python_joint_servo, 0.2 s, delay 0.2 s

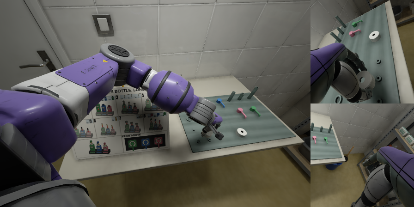R joints 95 84 -39 109 -96 89 -157, 438 -400 408, 0 0 -100, 100 0 0, 96, tips 15 -12 123, 21 106 124, 4 106 125, -13 107 122. L joints 102 33 -109 105 37 -54 76, 509 37 78, 0 0 -100, -95 32 0, 36, tips 15 -21 124, 24 -72 125, 6 -72 125, -10 -43 56. Torso joints 468. Base. Head 37 46. Camera 133 48 558, 56 42 -71, 60 -80 0
right.servo_j([1.661, 1.460, -0.688, 1.904, -1.669, 1.557, -2.739])
right.gripper.move(0.096)
right.move_thumb(0.015, -0.012, 0.123)
right.move_index(0.021, 0.106, 0.124)
right.move_middle(0.004, 0.106, 0.125)
right.move_ring(-0.013, 0.107, 0.122)
left.servo_j([1.782, 0.573, -1.899, 1.834, 0.639, -0.944, 1.334])
left.gripper.move(0.036)
left.move_thumb(0.015, -0.021, 0.124)
left.move_index(0.024, -0.072, 0.125)
left.move_middle(0.006, -0.072, 0.125)
left.move_ring(-0.010, -0.043, 0.056)
torso.move(0.468)
base.move(0.000, 0.000, 0.000)
head.move(0.648, 0.797)

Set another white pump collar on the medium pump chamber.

right.servo_j([1.660, 1.457, -0.689, 1.900, -1.671, 1.556, -2.741])
left.servo_j([1.782, 0.570, -1.899, 1.828, 0.642, -0.943, 1.332])
left.gripper.move(0.021)
left.move_thumb(0.016, -0.035, 0.121)
left.move_index(0.023, -0.065, 0.123)
left.move_middle(0.006, -0.065, 0.123)
left.move_ring(-0.010, -0.042, 0.057)
base.move(-0.042, 0.043, -0.002)
